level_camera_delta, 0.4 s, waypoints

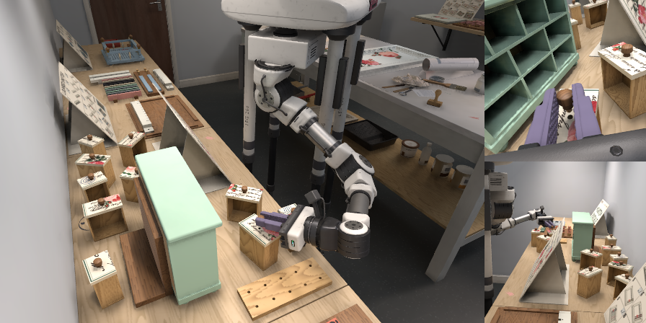R 52 579 614, -84 21 50, 51 0 86, 16. Base. Camera 718, 0 55 83, 100 0 0

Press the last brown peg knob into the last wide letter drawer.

R500509499500500500484
